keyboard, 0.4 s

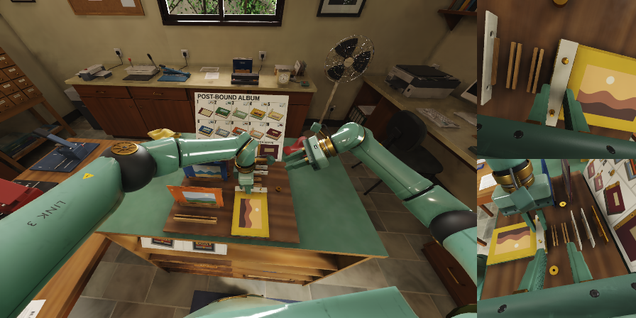R 179 424 392, -79 61 6, 7 0 100, 31. L 39 523 351, 11 99 -3, -7 -2 -100, 21. Base. Head -7 46. Camera 570, 0 72 70, 100 0 0

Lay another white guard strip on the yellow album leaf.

L> a1 f6 x10
